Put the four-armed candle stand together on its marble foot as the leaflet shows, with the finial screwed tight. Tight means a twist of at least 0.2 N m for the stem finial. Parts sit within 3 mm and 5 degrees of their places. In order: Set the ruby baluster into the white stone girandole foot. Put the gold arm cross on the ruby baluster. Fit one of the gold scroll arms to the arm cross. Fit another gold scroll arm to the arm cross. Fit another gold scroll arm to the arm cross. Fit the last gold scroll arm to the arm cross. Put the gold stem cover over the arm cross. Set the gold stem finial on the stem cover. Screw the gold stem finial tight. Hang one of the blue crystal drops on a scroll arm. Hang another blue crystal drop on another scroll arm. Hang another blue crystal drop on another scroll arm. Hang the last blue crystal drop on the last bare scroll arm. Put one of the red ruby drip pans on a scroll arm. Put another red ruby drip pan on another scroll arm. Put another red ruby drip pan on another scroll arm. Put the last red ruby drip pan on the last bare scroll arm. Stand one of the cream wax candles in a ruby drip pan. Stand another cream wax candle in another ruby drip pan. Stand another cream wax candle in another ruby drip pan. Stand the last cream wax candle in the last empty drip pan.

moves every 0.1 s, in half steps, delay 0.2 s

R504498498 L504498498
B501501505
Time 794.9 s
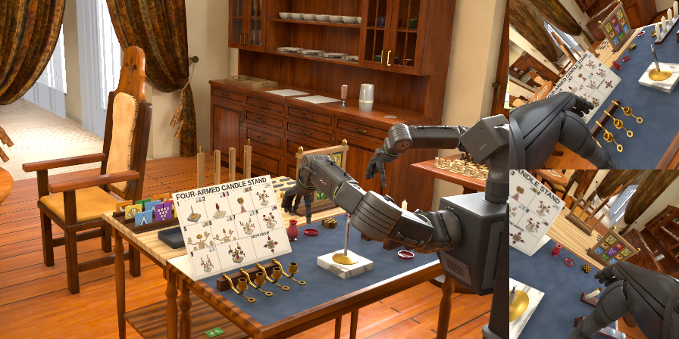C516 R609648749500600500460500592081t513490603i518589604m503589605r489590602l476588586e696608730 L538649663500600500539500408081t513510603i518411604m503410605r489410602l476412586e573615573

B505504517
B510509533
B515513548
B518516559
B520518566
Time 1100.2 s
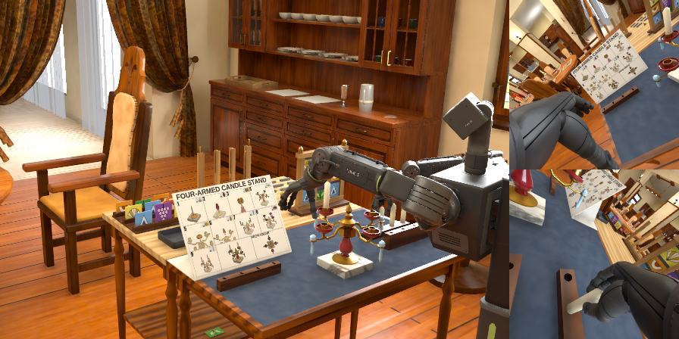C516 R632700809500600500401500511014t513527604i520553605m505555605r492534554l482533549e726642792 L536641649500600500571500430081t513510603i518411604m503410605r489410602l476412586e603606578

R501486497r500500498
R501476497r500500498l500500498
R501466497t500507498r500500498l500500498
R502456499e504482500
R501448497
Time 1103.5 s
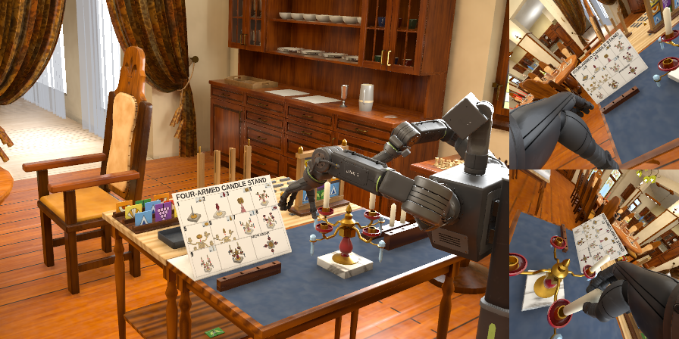C516 R608650750500600500401500511014t512527604i520552605m505554605r491535548l482535544e693612792 L536641649500600500571500430081t513510603i518411604m503410605r489410602l476412586e603606578

hold
R504504498
R503508497498500501500
R505514496
R505518498
R504520500
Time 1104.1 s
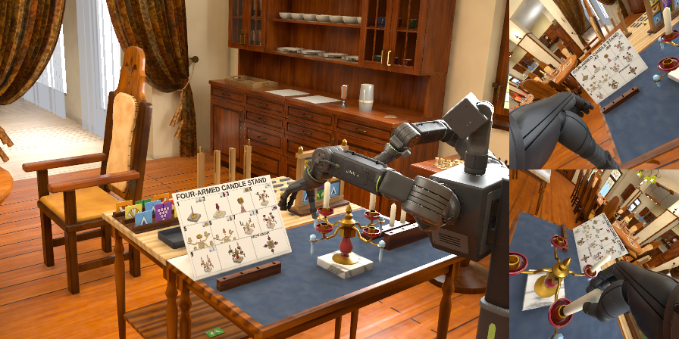C516 R609651749500600500401500511014t512527604i520552605m505554605r491535548l482535544e693613793 L536641649500600500571500430081t513510603i518411604m503410605r489410602l476412586e603606578

R504518500
hold
R503512501
hold
hold
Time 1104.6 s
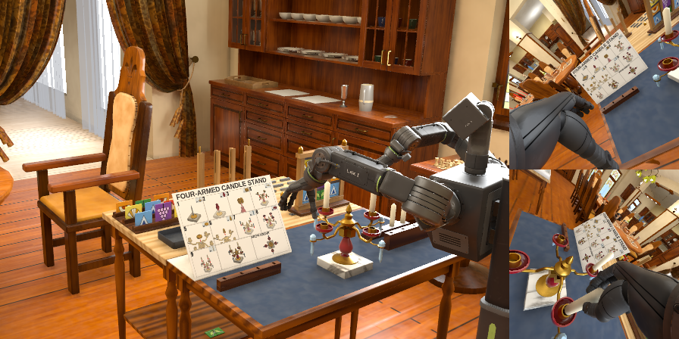C516 R609654749500600499401500511013t513526604i520551605m505553604r491535548l482535544e693614793 L536641649500600500571500430081t513510603i518411604m503410605r489410602l476412586e603606579

R502504499
hold
R502500499
R502492499
R502490499
R504490498
hold
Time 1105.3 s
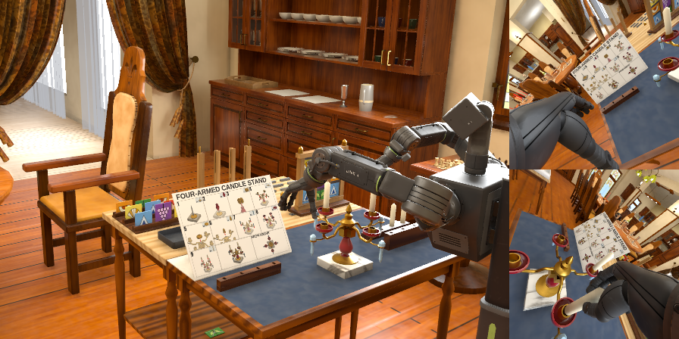C516 R609654749500600499401500511013t513526604i520551605m505553604r491535548l482535544e693614793 L536641649500600500571500430081t513510603i518411604m503410605r489410602l476412586e603606579

hold
R504498500
hold
hold
R503500501505500502500
R503500501510500507500
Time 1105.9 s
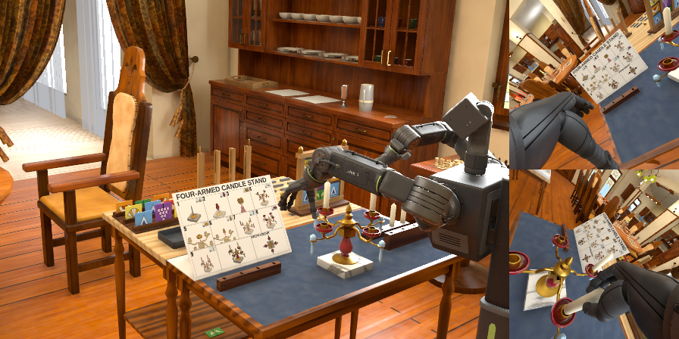C516 R609653749500600499401500511014t513526604i520552605m505554604r491535548l482535544e693614793 L536641649500600500571500430081t513510603i518411604m503410605r489410602l476412586e603606578

R504504498510500507500
R504510500509500505500
R504516500
R504518500
R503516501
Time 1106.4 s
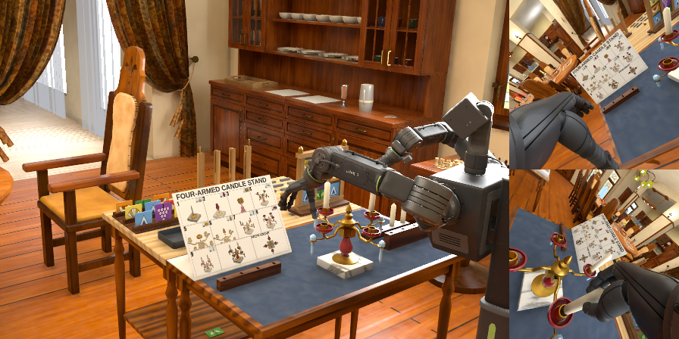C516 R609654749497600504401497511014t513526604i520552605m505554604r491535548l482535544e693614793 L536641649500600500571500430081t513510603i518411604m503410605r489410602l476412586e603606578

hold
hold
hold
hold
R502498499
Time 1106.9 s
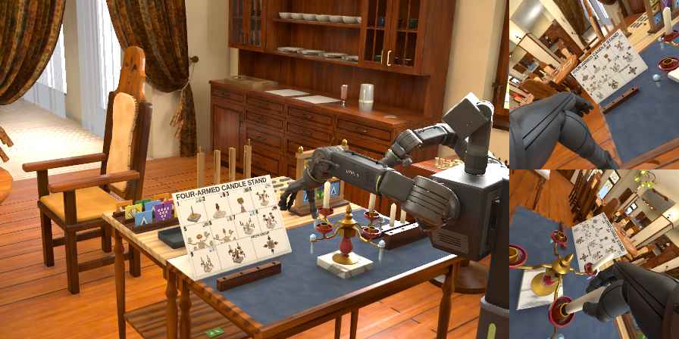C516 R609656749497600505401496511013t513527604i520551605m505553604r491535548l482535544e692615793 L536641649500600500571500430081t513510603i518411604m503410605r489410602l476412586e603606579

R503496497502500499500
R506498493504500500500
R510500487508500503500
R510500489508500503500
R509500492
hold
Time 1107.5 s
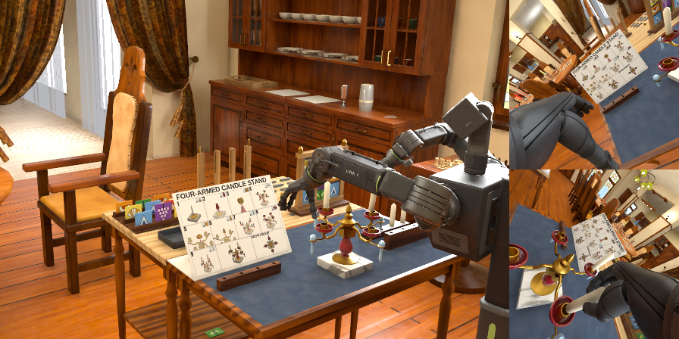C516 R609656748496600508401496511013t513526604i520551605m505554604r491535548l482535544e692614793 L536641649500600500571500430081t513510603i518411604m503410605r489410602l476412586e603606579

hold
hold
R503500497
R504502494e496490495
R505504491e498486495
R508504492499500498500t499507498i499497499m500497500e499482494
